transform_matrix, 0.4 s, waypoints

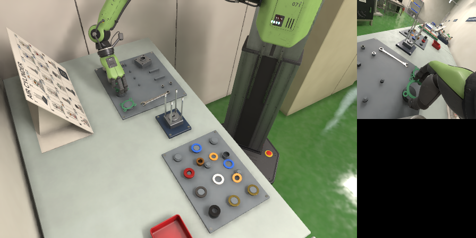R 333 -546 46, 0 0 -100, 63 78 0, 46, tips 15 16 124, 24 78 126, 6 76 125, -10 40 63. Base. Camera 1052 -16 881, -60 -22 -77, -38 93 3
matrix: -0.780 0.625 -0.002 0.333 0.625 0.780 0.000 -0.546 0.002 -0.001 -1.000 0.046; gripper: 0.046; thumb: 0.015 0.016 0.124; index: 0.024 0.078 0.126; middle: 0.006 0.076 0.125; ring: -0.010 0.040 0.063
base: 0.000 0.000 0.000

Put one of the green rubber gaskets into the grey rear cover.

matrix: -0.781 0.624 -0.003 0.332 0.624 0.781 0.005 -0.545 0.005 0.002 -1.000 0.143; gripper: 0.042; thumb: 0.015 0.018 0.124; index: 0.024 0.076 0.126
